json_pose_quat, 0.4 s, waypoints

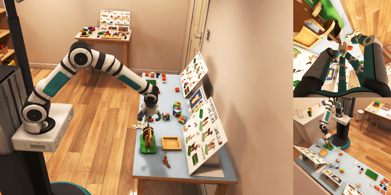R 611 238 174, -2 40 -91, -8 91 40, 8, tips 0 -6 145, 48 -16 147, 8 12 150, -8 13 149, -48 -15 147. Base. Camera 593 -960 1048, 0 85 -52, 100 3 5
{"arm": {"position": [0.611, 0.238, 0.174], "rotation": [0.004, 0.041, -0.977, -0.207], "gripper": 0.008, "thumb": [0.000, -0.006, 0.145], "index": [0.048, -0.016, 0.147], "middle": [0.008, 0.012, 0.150], "ring": [-0.008, 0.013, 0.149], "little": [-0.048, -0.015, 0.147]}, "base": [0.000, 0.000, 0.000]}

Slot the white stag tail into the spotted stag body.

{"arm": {"position": [0.612, 0.238, 0.173], "rotation": [-0.111, -0.026, -0.977, -0.179], "gripper": 0.000, "thumb": [0.000, -0.001, 0.142], "middle": [0.005, 0.005, 0.146], "ring": [-0.007, 0.008, 0.147], "little": [-0.049, -0.016, 0.147]}}
